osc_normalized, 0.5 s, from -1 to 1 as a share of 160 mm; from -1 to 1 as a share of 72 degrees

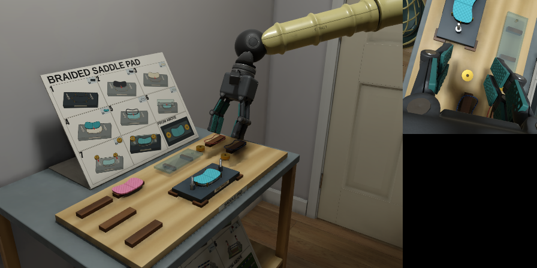R 573 -441 111, 11 45 -89, 97 -22 1, 60. Camera 262 397 460, 39 -84 -37, -91 -41 0

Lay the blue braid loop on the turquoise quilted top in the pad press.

[0.018, -0.467, -0.103, -0.002, 0.002, -0.001, -0.08]
